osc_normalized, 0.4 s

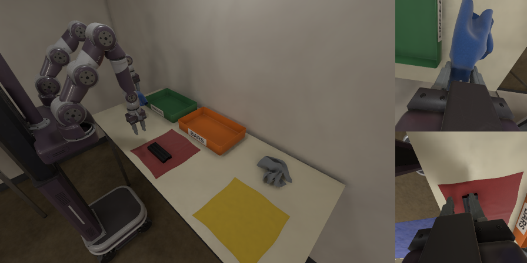R 327 -184 115, 0 1 -100, 100 0 0, 38. L 495 149 175, 0 0 -100, -100 0 0, 47. Base. Camera 1 -1025 760, 53 58 -62, 72 -69 -3

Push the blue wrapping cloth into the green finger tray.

[0.000, 0.000, 0.000, 0.000, 0.000, 0.000, 0.19, 0.000, 0.000, 0.000, 0.000, 0.000, 0.000, 0.12, 0.080, -0.063, -0.001]
